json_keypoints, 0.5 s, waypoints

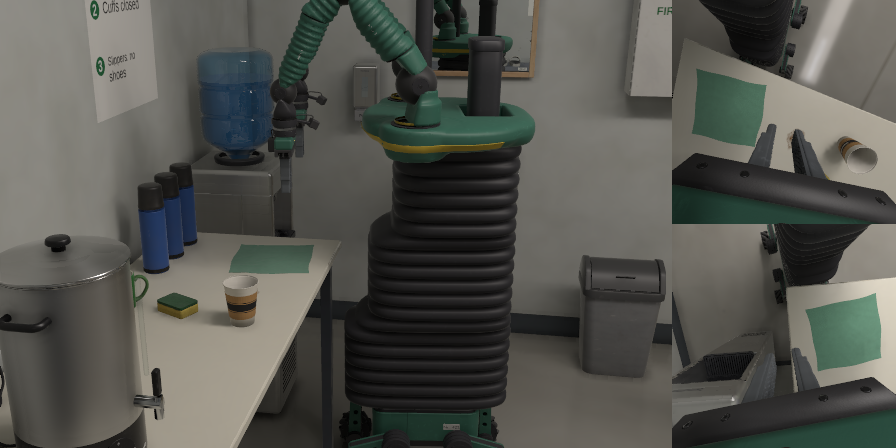R 410 -197 287, -1 0 -100, 0 100 0, 26. L 412 205 287, 0 -1 -100, 0 100 -1, 26. Base. Camera 186 2262 875, 4 -95 -32, -100 -4 -1
{"right": {"points": [411.0, -197.2, 407.4, 410.1, -220.1, 287.4, 410.0, -174.5, 287.4]}, "left": {"points": [412.5, 205.6, 407.0, 412.2, 227.6, 286.9, 412.3, 182.1, 287.1]}, "base": [0.0, 0.0, 0.000]}

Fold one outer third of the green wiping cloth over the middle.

{"right": {"points": [410.6, -199.3, 284.0, 409.8, -221.9, 163.9, 409.7, -176.3, 164.0]}, "left": {"points": [412.0, 203.8, 284.8, 411.8, 226.0, 164.7, 411.9, 180.5, 164.9]}, "base": [-0.1, -0.6, 0.000]}
